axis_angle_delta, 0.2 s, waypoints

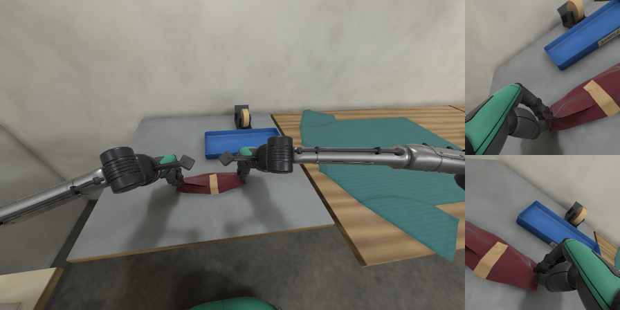R 494 -92 36, 4 12 -99, 100 5 5, 0, tips 15 38 126, 23 49 125, 4 46 125, -10 41 57, -22 41 51. L 486 113 35, 4 -11 -99, -100 -1 -4, 0, tips 16 -37 125, 26 -48 125, 8 -48 125, -10 -42 57, -22 -41 51. Base. Camera 177 -11 431, 71 -11 -69, -12 -99 3

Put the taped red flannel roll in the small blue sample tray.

right position: 0.0 0.0 0.5; rotation: -0.59 0.76 0.26 0.1; thumb: 0.2 2.6 -1.0; index: -0.2 -0.9 -0.4; middle: 0.2 -0.9 -0.5; ring: 0.0 0.1 -0.1; little: 0.0 0.1 -0.1
left position: 0.0 0.1 0.6; rotation: 0.85 0.52 0.09 0.1; thumb: 0.1 -2.4 -1.0; index: -0.5 1.1 -0.5; middle: -0.3 0.9 -0.5; ring: -0.1 -0.1 -0.1; little: 0.0 -0.1 0.0
base: 0.0 0.0 0.0
